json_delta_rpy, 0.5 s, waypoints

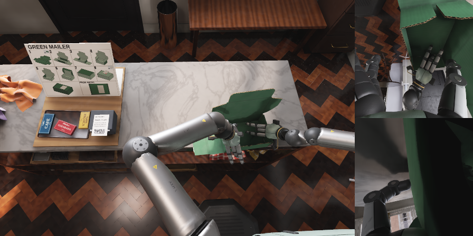R 603 -141 863, 56 24 -79, -18 97 17, 5, tips 0 -13 128, 23 81 143, 0 9 129, -23 78 145. L 491 42 984, 6 -48 -88, 99 -7 11, 126, tips 0 76 145, 23 -102 129, 0 -74 147, -23 -102 129. Base. Camera 200 338 1940, 40 -2 -92, -4 -100 1

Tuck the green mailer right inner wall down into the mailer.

{"right": {"position": {"x": -0.6, "y": -0.3, "z": -5.4}, "rotation": {"roll": -0.7, "pitch": -0.5, "yaw": -0.4}, "grip": 0.00, "thumb": {"thumb_x": 0.0, "thumb_y": 15.1, "thumb_z": -9.8}, "index": {"index_x": 0.0, "index_y": -3.1, "index_z": 1.5}, "middle": {"middle_x": 0.0, "middle_y": -23.6, "middle_z": -16.7}, "ring": {"ring_x": 0.0, "ring_y": -0.1, "ring_z": 0.1}}, "left": {"position": {"x": 22.2, "y": -98.5, "z": -11.7}, "rotation": {"roll": 7.7, "pitch": 0.5, "yaw": -3.4}, "thumb": {"thumb_x": 0.0, "thumb_y": 0.3, "thumb_z": 0.3}, "index": {"index_x": 0.0, "index_y": 0.1, "index_z": -0.8}, "middle": {"middle_x": 0.0, "middle_y": 0.0, "middle_z": 0.1}, "ring": {"ring_x": 0.0, "ring_y": -0.1, "ring_z": -0.1}}, "base": {"forward": 0.0, "left": -0.1, "turn_left": 0.0}}
